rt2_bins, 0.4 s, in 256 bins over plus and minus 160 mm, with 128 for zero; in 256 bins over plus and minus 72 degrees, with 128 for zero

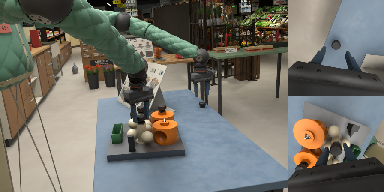R 693 -68 957, 0 0 -100, -76 -65 0, 45. L 970 439 903, 0 0 -100, -89 -46 0, 62. Base. Camera 870 -1137 1354, -14 95 -27, 99 12 -8

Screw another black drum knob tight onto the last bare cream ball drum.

0 128 128 128 128 128 208 150 128 128 128 128 128 128 111 128 128 128
